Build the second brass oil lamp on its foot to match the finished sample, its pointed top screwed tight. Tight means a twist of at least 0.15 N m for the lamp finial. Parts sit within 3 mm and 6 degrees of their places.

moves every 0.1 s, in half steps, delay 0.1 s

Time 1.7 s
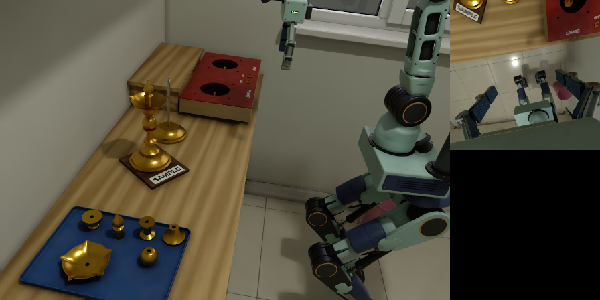C534 R553603527500600500506500600138e640536518

hold
B501501500
B504505500
B509511500
B514516500
B517520500
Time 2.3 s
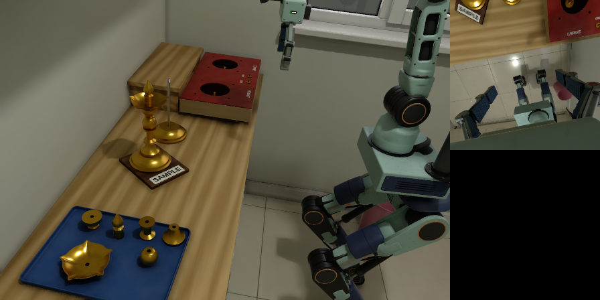C534 R551603525500600500506500600138e638536516

B521525500
B524528500
B526531500
B528533500
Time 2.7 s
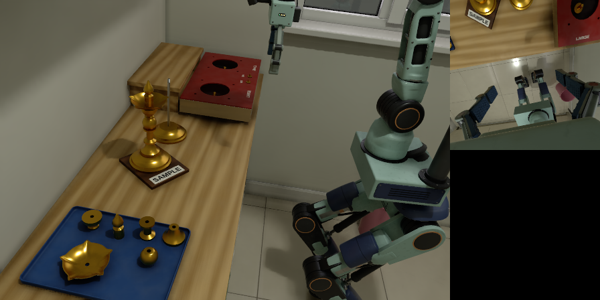C534 R542603515500600500506500600138e629536506

B530535500
B531537500
B530536500
B529535500
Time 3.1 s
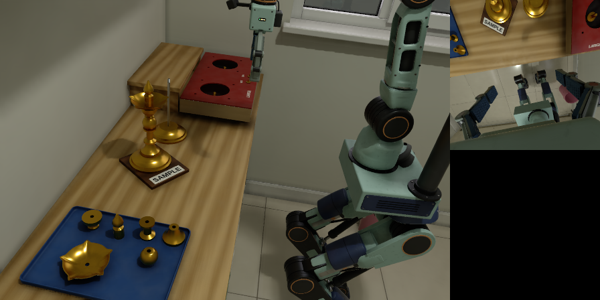C534 R528603500500600500506500600138e615536492

B528533501
B527532501
B524528500
B521525500
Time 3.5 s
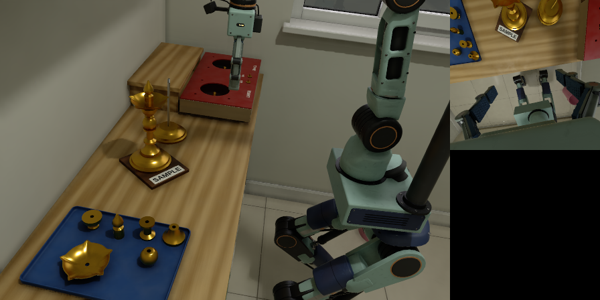C534 R514603485500600500506500600138e601536478

B518521500
B514517500
B510512500
B506507500
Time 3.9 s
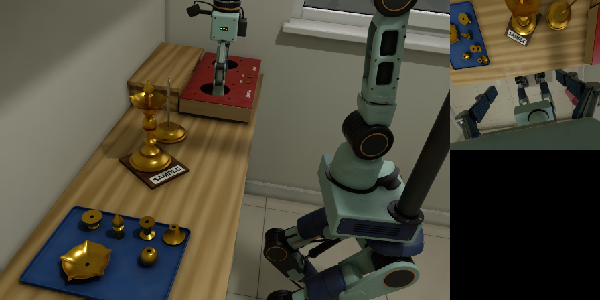C534 R506603477500600500506500600138e592536468

hold
hold
hold
hold
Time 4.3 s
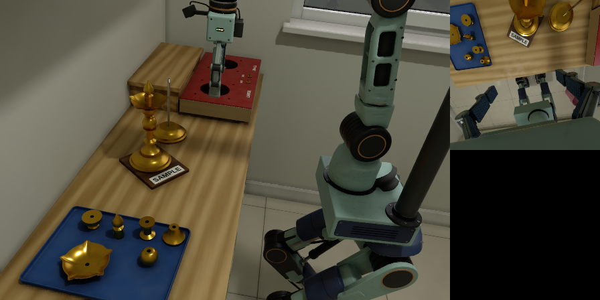C534 R504603475500600500506500600138e591536467

R498506494500500502497
R497512486500498504492
R496520478500496504500
R496526474498496506491
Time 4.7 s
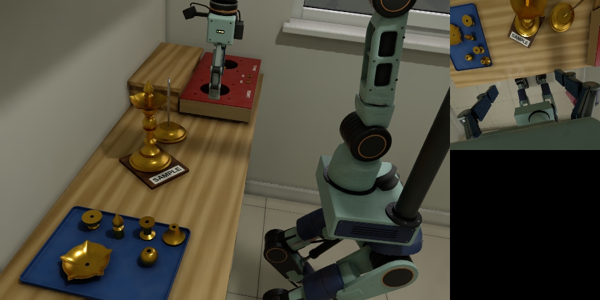C534 R504604474498600500505500600131e592536467

R493534466499496510500
R495540458499496512485
R494548450499494512500
R492552447499492512483
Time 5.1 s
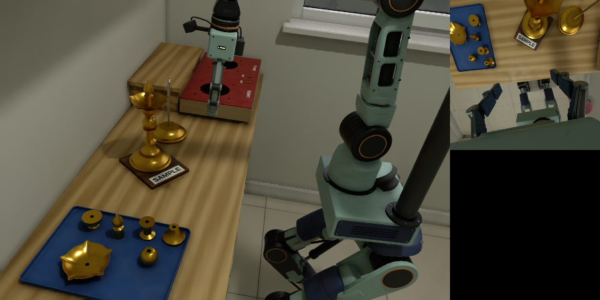C534 R502610468493600499502501600120e595536466

R489554443499492514500
R489552441497494514484
R491554441497492514500
R491556443497492516483
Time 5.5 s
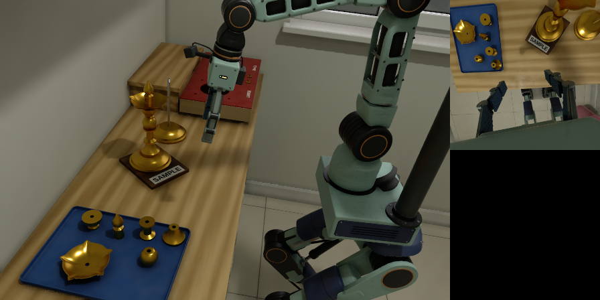C534 R500623454483598498496501600094e597536466

R491554445497492516500
R489552443499492514483
R489554445499494514500
R490554447497494514487
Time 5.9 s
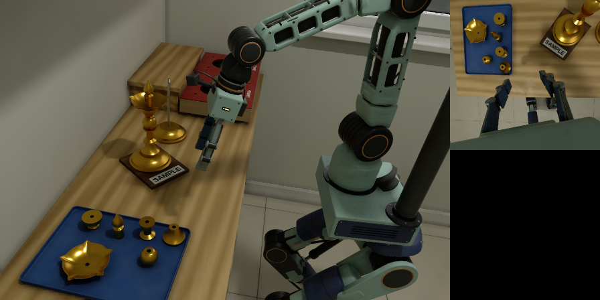C534 R497636441472596496490501599071e596536464

R490552447497492514500
R489552445499492514500
R492548447499492514500
R494544454499494512500
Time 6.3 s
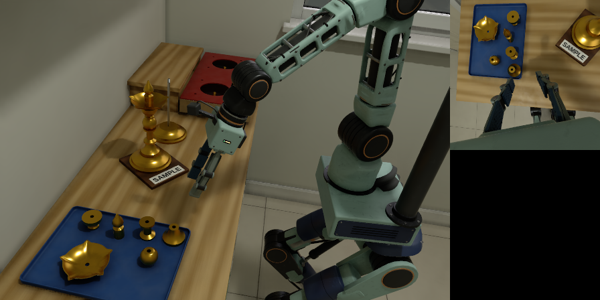C534 R495648429462592494485501599058e591536462

R495536464499496510500
R496528470499496508500
R496522480498496506500
R497516486498498504500
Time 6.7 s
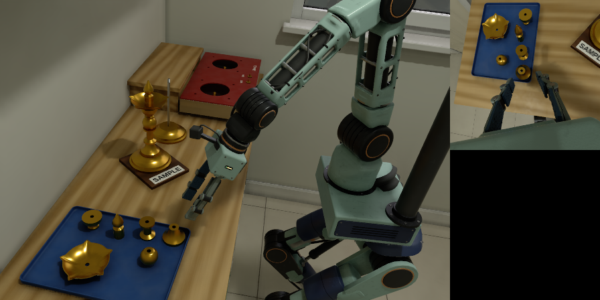C534 R493656420455589492481500598058e586538458

R500508494
R500502498
hold
hold
R498504500500500500503
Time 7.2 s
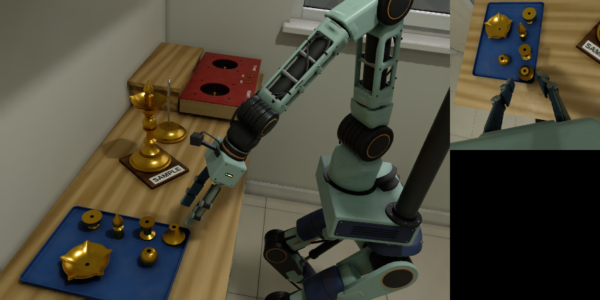C534 R493658418454588491480500598058e584538457

R494510500500500500496
R492516499
R490520497500500500490
R486526497
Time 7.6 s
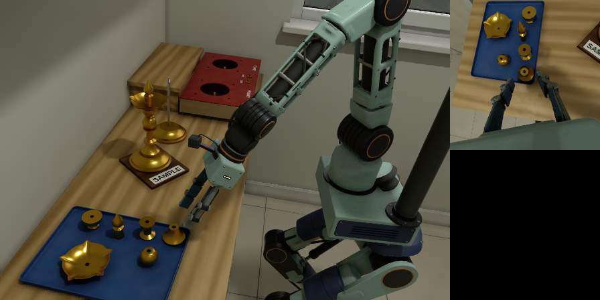C534 R492660418454588491480500598054e582539456

R484528497500498500496
R486530497
R486530499
R488526497
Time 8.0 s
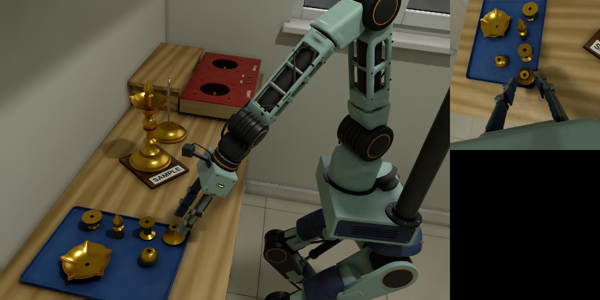C534 R489666418454588490479500598047e576541453

R490520497
R490514497
R492512499500500500503
R496506500500500500503
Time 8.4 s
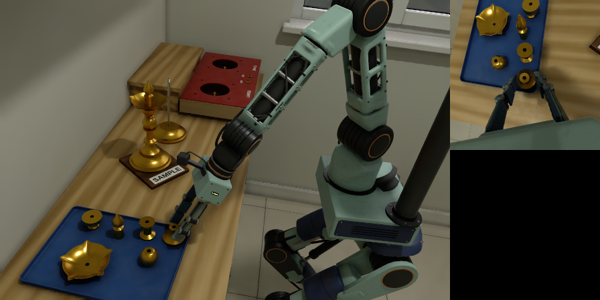C534 R486671417454588490479500598047e572543450

R500502502500500500503
R502500500500500500496
hold
R500500500
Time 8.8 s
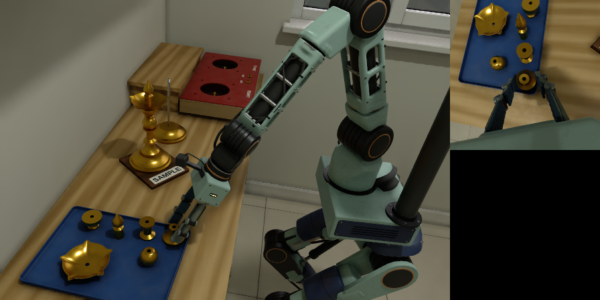C534 R486672417454588490479500598049e571543449

hold
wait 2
R500500500500500500460
R500500500500500500460
R500500500500500500460
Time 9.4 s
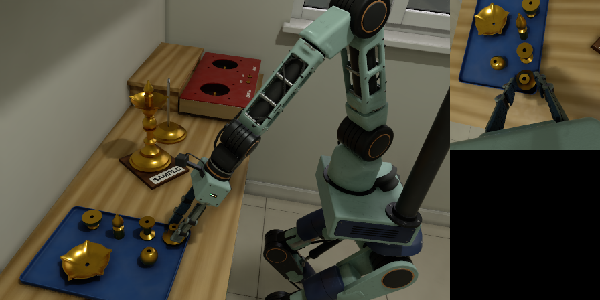C534 R486672417454588490479500598046e571543449

R500500500500500500461
hold
hold
hold
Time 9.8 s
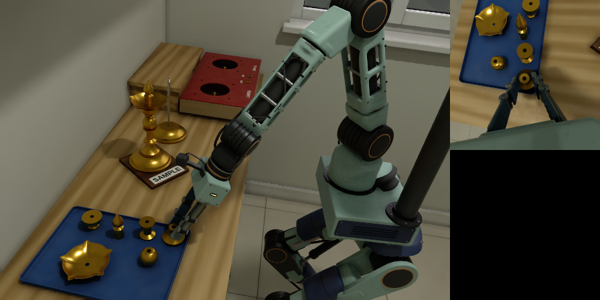C534 R486671417454588490479500598033e571543449

hold
R498500500
R498496500
R498490500
R500486500
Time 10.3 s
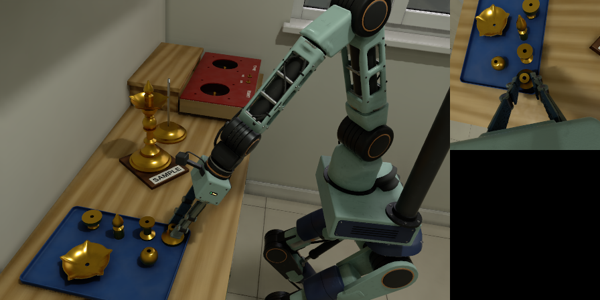C534 R486670417454588490479500598029e571543450

R500482498
R500478498
R500480500
R500480500
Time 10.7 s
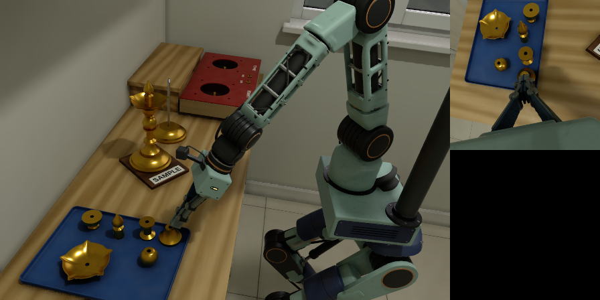C534 R486666417454588490479500598000e574542452

R500506500
hold
hold
hold
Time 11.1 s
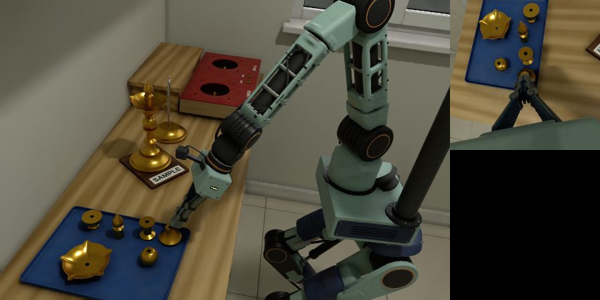C534 R486667417454588490479500598000e574542452

hold
R498500500500500500540
R496498498500500500540
R492498499500500500540
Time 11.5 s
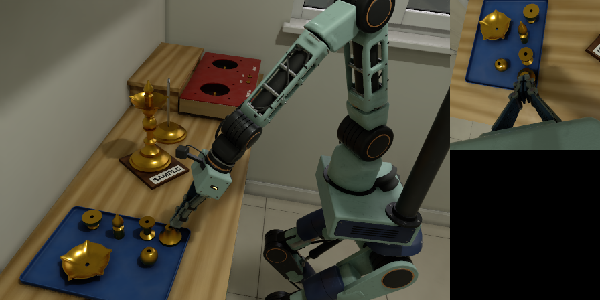C534 R486666417454588490479500598004e574542452

R490500499500500500540
R488500497500500500540
R488498497500500500530
R490498499
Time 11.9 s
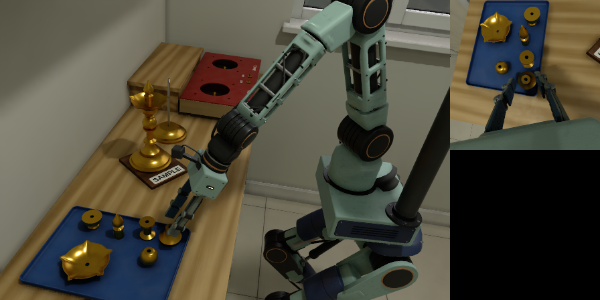C534 R483666416454588490479500598058e572542452

R490498499
R492498497500502502500
R496500498
R498504500500500500500
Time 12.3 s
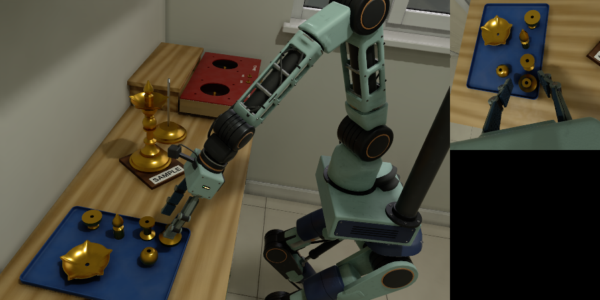C534 R481666416454588491480500598066e571543452

R498508500
R498512500
R500516500
R500520500
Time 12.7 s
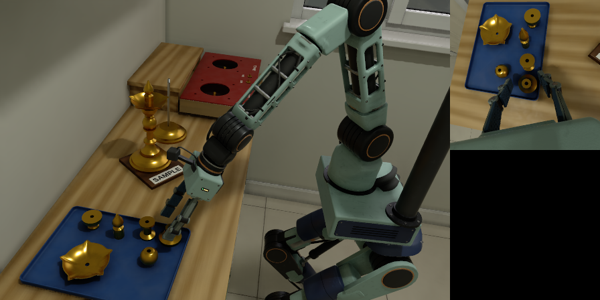C534 R481667416454588491480500598066e570543451

R500520500
R502518500
R502516498
R502514494
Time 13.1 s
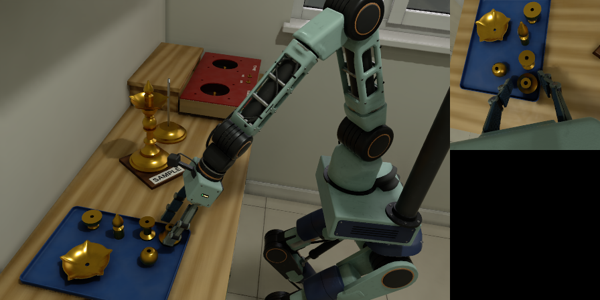C534 R481671416454588491480500598066e568545449

R503510488
R505504486
R505500484
R505500482
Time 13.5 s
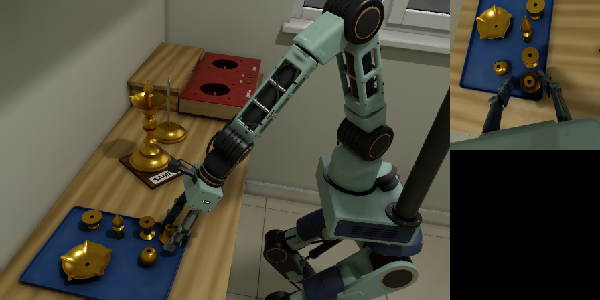C534 R482674413454588491480500598066e568545446

R504500480
R503502484
R501502490
hold
